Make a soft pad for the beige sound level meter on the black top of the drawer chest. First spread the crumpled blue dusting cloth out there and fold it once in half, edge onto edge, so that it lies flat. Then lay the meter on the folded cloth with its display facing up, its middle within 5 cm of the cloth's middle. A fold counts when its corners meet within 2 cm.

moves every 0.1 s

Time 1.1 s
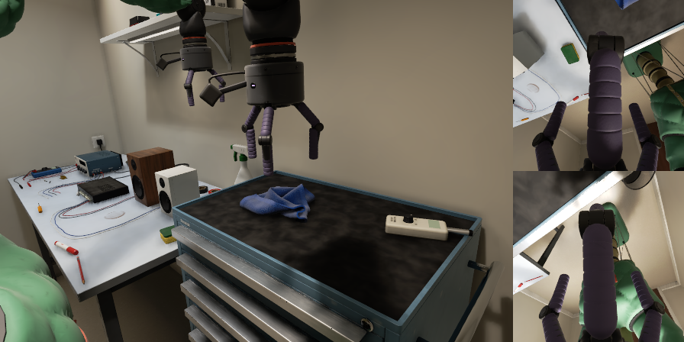C516 R506530367500600500569500427102e474426297 L460514473500600500569500427102e395442415

R499499499500500500490 L499498499500500500490
R502502508500496500500 L503505499498501499500
R505507522501490501472 L508516499495502497472
R511515542502482501500 L516531500491504494500
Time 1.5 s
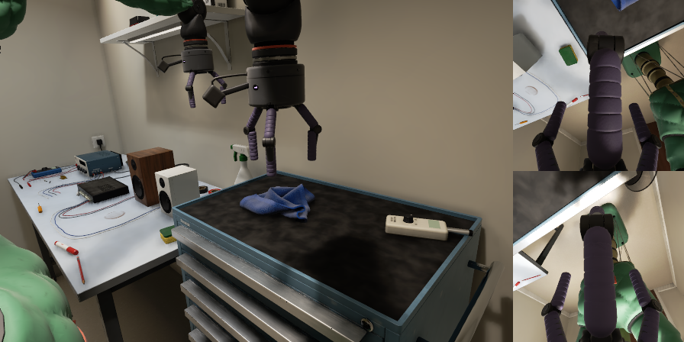C516 R507531371499600500573501431090e475427300 L461516473502600497568497427100e396443416

R515522560503475502460 L523544501487505492460
R518527571504470502500 L528553500485506490461
R519530576504468501477 L529556499484506488460
R519532576505467501500 L529557497484506487500
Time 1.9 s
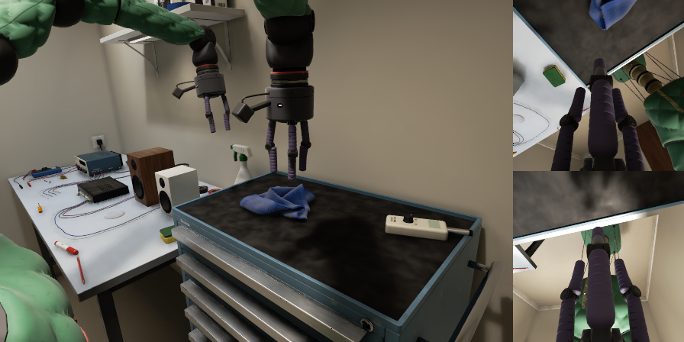C516 R513540393496600503591504458042e482436317 L470533474511597480561477424040e402454423

R518533575505467500500 L528556495485506487496
R518536573506467500500 L528557492485506487500
R518539572506467500500 L527557491485506487500
R518545569506468500500 L526557488485506487500
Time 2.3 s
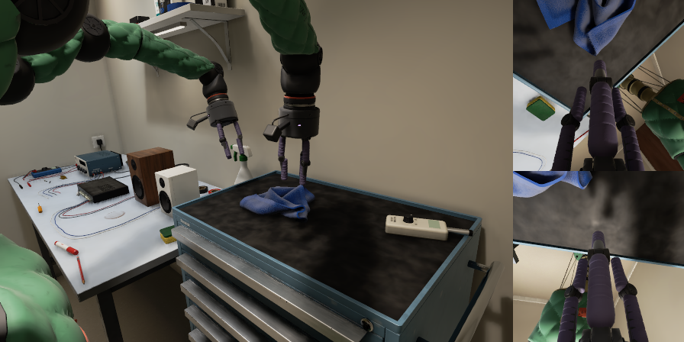C516 R519552417494600506600507493039e487453338 L480552472522590463552457426038e408471430

R517550565506469500500 L525557486486506487500
R513552552505475500500 L522551484489504490500
R509548535 L517542484
R505535518 L511527486497501497500
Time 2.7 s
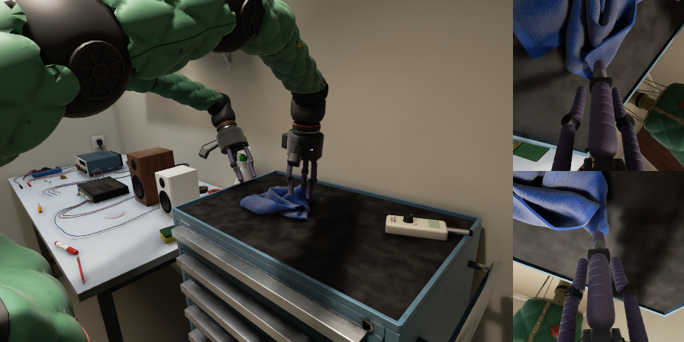C516 R523569434491599508598507519039e489477354 L487569468529582451543443430038e414489434

R502519506
L501504494
R500500499501500499500
hold
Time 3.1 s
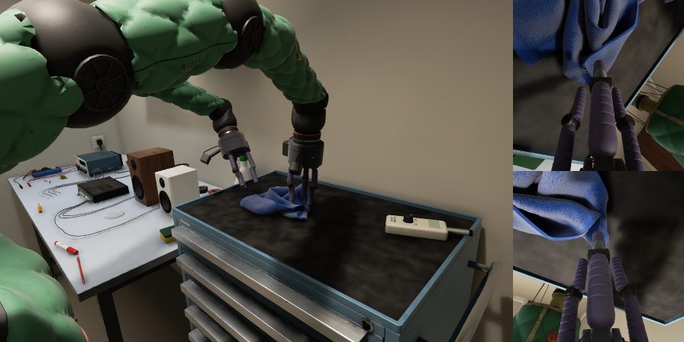C516 R523572435492599509598506520039e489482356 L487571467530582451543442430038e414491434

hold
hold
R499498498
R499497497 L499497497
R499497496 L499496496
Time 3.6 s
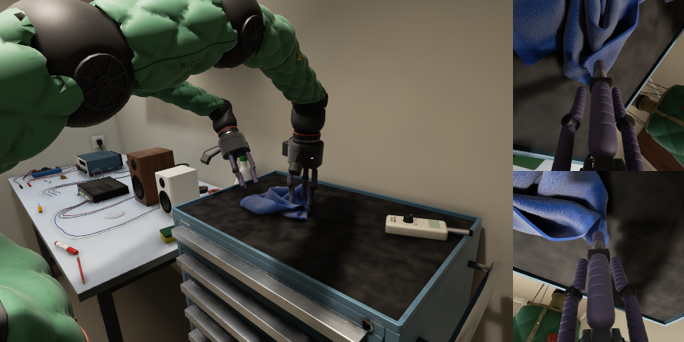C516 R523572435492599509598506520039e489481356 L487571467530582451543443430038e414491434

L499496496
R499497497
hold
hold
hold
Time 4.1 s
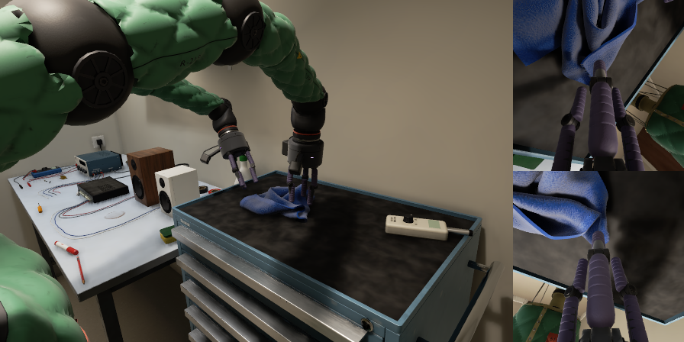C516 R523572435492599509598506520039e489480355 L487571466530582451543443430038e414490434

L503509492
L506519487
L508526483
L508524485
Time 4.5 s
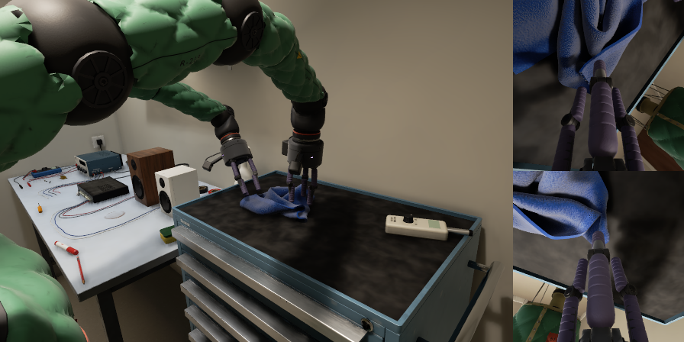C516 R523572435492599509598506520039e489480356 L489577463530582451543442430038e415492434

L505515489
L502508493
hold
L500499498501499500493
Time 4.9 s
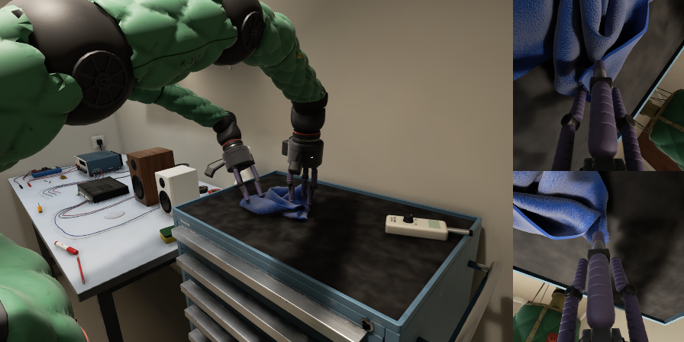C516 R523572435492599509598506520039e489480355 L490580461530582451543443430038e416494433

hold
hold
L499498498500500500504
L499498498500500499510
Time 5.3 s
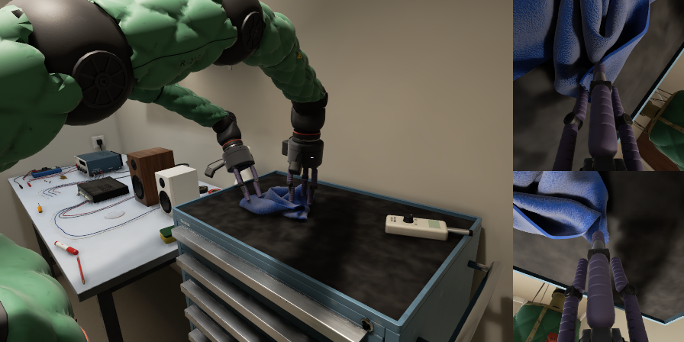C516 R523572435492599509598506520039e489480356 L490580461530582451543443430032e416493433

hold
L499498498500500500497
hold
hold
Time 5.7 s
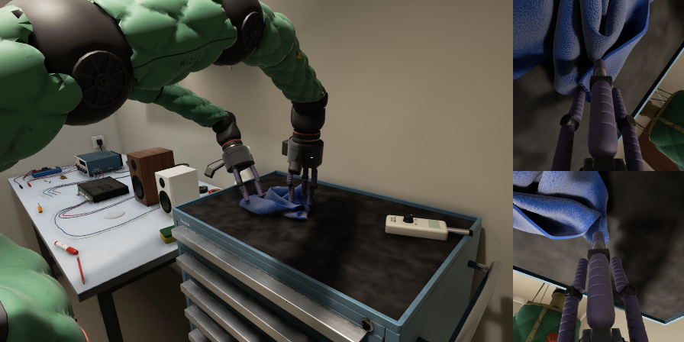C516 R523572435492599509598506520039e489480356 L490580461530582451543443430035e416493433

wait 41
L500498498500500500490
hold
hold
hold
hold
hold
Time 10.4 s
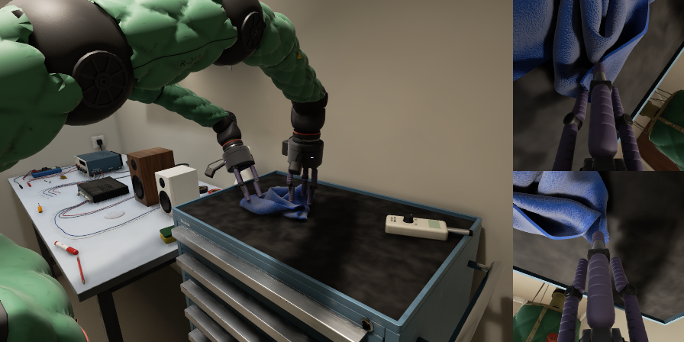C516 R523572435492599509598506520039e489480356 L491580461530582451543443430032e416494433

hold
hold
hold
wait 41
L499498498501500500490
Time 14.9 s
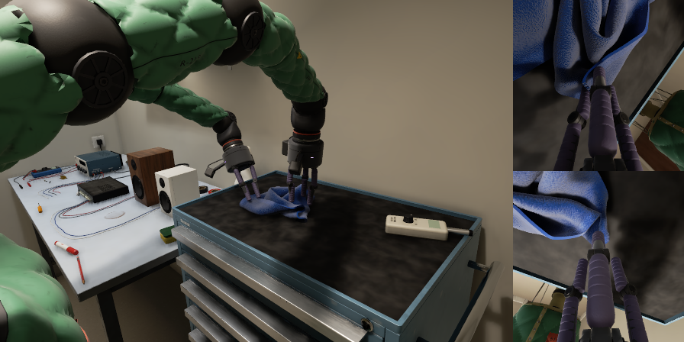C516 R523572435492599509598506520039e489480356 L491580461530582451543443430022e416494433

L499498498501500500490
L500498497500500500490
hold
L500498498500500500497
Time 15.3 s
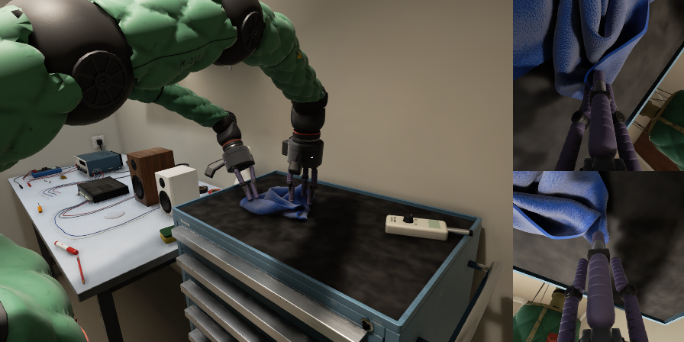C516 R523572435492599509598506520039e489480356 L491580461530582451543443430012e416493433

hold
hold
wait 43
L499498498500500499495
L499498498500500499495
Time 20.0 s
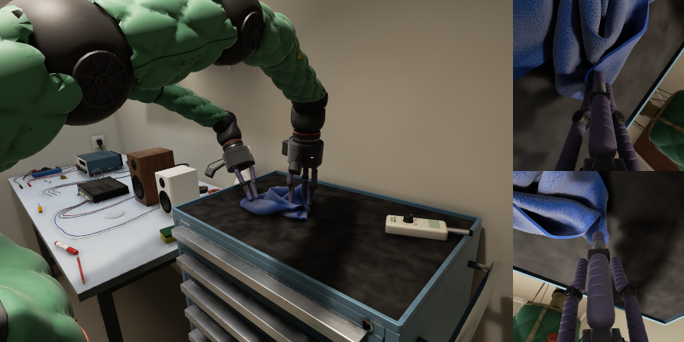C516 R523572435492599509598506520039e489480356 L491580461530582451543443430010e416493433

L499498497500500500495
hold
hold
L500498498
hold
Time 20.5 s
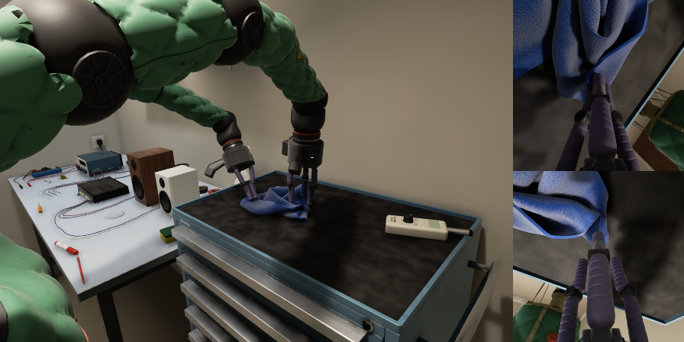C516 R523572435492599509598506520039e489480356 L491580461530582451543443430005e416493433

L500498498500500500490
hold
hold
hold
hold
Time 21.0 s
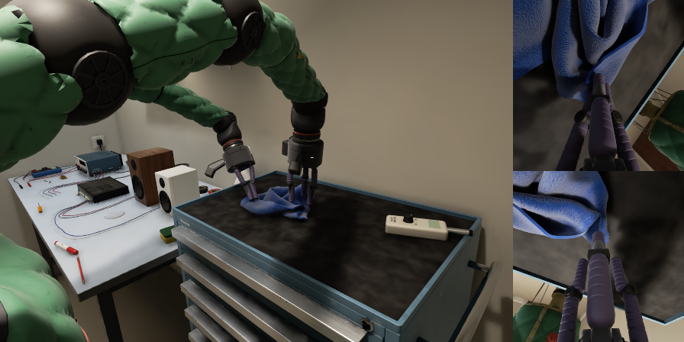C516 R523572435492599509598506520039e489480356 L491580461530582451543443430005e416493433

L493488496501500500500
L485479492502500501500
L471471488507499505500
L459471482512498509500
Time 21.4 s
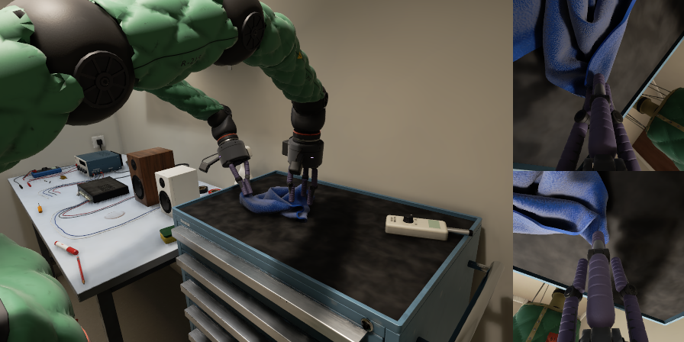C516 R523572435492599509598506520039e489480355 L486575459528584454545446429005e413485433

L449475479516496512500
L444480477518496514500
L441487476519496514500
L440491476520496515500
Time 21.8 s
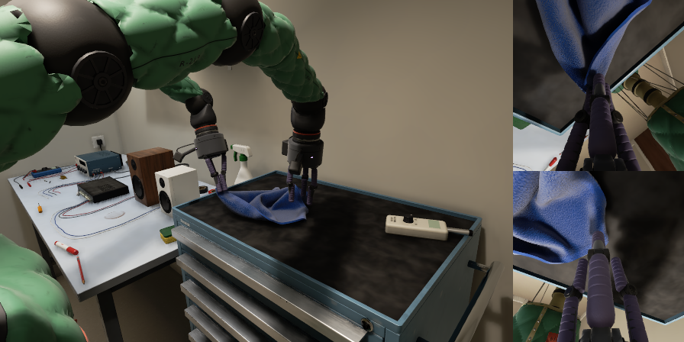C516 R523572435492599509598506520039e489481356 L468569452517595473555468422005e402461427

L439496477520496514500
L440497477520496514500
R500498498 L448499480517496512500
L458500484514497510500
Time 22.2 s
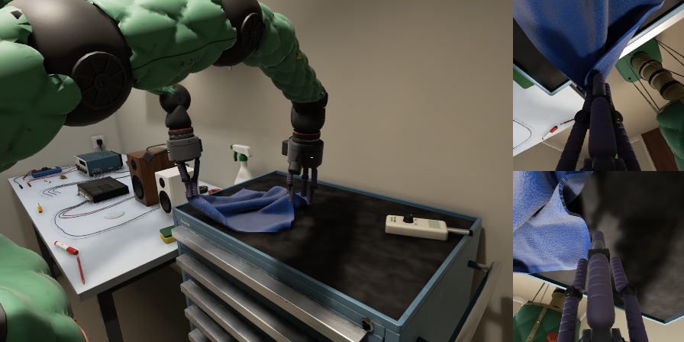C516 R523572435492599509598506520039e489481356 L450569446504600494561493421005e393447419

L474500490509498506500
L487500494
hold
hold
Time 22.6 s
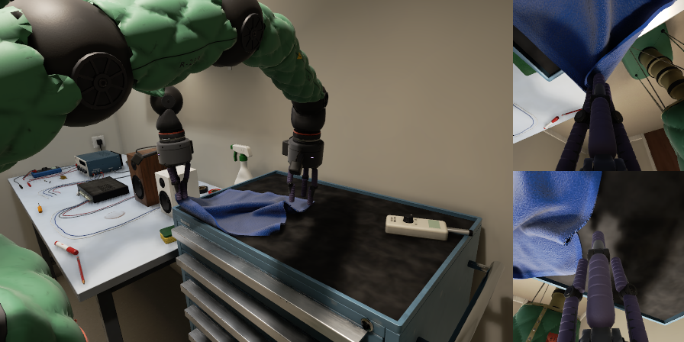C516 R523572435492599509598506520039e489481356 L445569444501600500562500422005e390444416

hold
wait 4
L499499500
hold
hold
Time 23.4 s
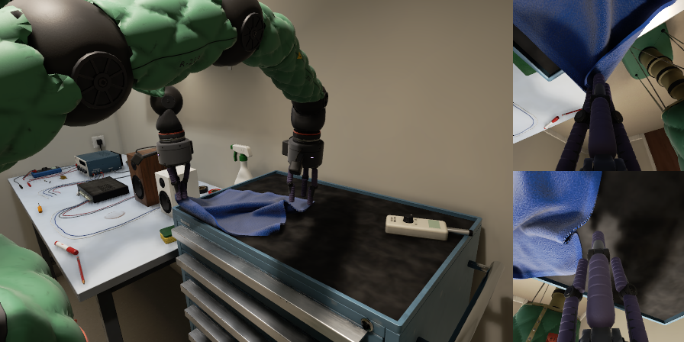C516 R523572435492599509598506520039e489481356 L445569444501600500562499422005e390444416

hold
L500498498
R499499498
R491500492500501500500
R482502485500502500500
R469505475500503500500
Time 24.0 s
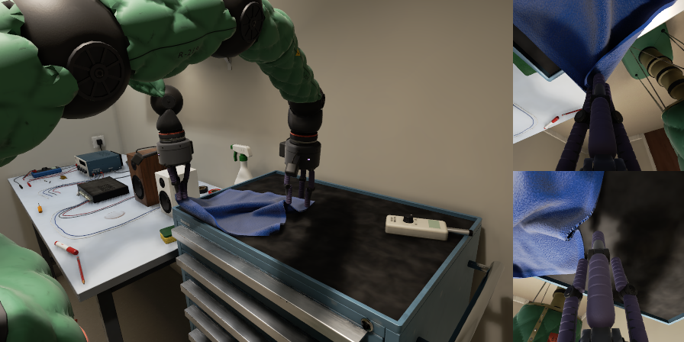C516 R520572432492599509598506519039e489478354 L445570444501600500562499422005e390444416

R460507468500504500500
R460507468
R466505473500503501500
R478503482
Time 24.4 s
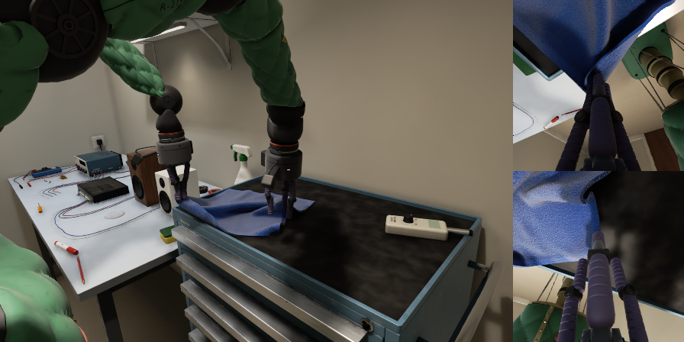C516 R509575423493599510599506515039e488467349 L444569444501600500562499422005e390444416

L500498499501500501500
R496499496500500500500
hold
R499498498
